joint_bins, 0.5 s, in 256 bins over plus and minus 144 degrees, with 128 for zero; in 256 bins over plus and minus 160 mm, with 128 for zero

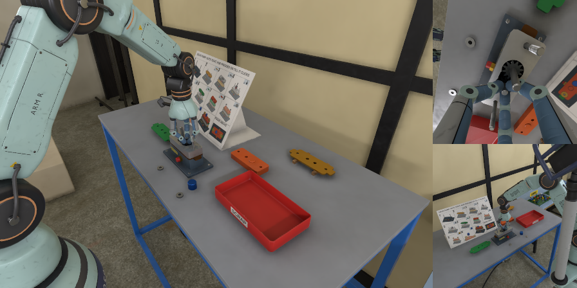R joints -31 27 97 -4 51 30, 440 259 95, 0 0 -100, 100 4 0, 5, tips 0 -11 146, 9 5 146, -9 5 147. Torso joints 307. Base. Camera 185 -496 568, 37 76 -53, 89 -46 -4

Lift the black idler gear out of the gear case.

128 127 127 128 130 128 0 128 128 128 128 128 128 128 128 128 128 128 128 128
